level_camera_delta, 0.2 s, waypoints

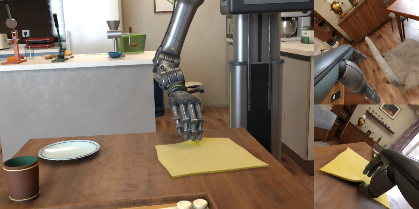R 100 335 1103, 8 90 -43, 18 -44 -88, 30, tips 18 28 148, 25 76 149, 5 77 149, -15 77 145, -33 83 130. L 749 170 915, 0 100 0, -5 0 100, 114, tips 18 13 147, 25 -124 148, 5 -124 149, -15 -125 145, -33 -123 122. Camera 368, -1 21 98, 100 4 0

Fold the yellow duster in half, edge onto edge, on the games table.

R500501499500500500492t500504500i500495500m500495500r500495500l500495500 L500500500500500500500
